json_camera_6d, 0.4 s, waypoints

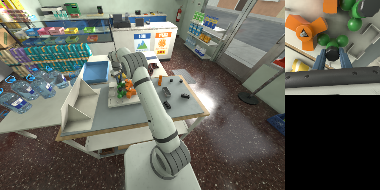R -206 -132 861, 0 67 74, -64 57 -51, 31. Base. Camera 678, 0 -67 -74
{"arm": {"position": [-0.206, -0.132, 0.861], "rotation": [0.768, 0.475, -0.430, -0.640, 0.574, -0.510], "gripper": 0.031}, "base": [0.000, 0.000, 0.000]}

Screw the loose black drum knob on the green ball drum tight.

{"arm": {"position": [-0.206, -0.131, 0.861], "rotation": [0.754, 0.486, -0.442, -0.657, 0.561, -0.503], "gripper": 0.041}, "base": [0.000, 0.000, 0.001]}
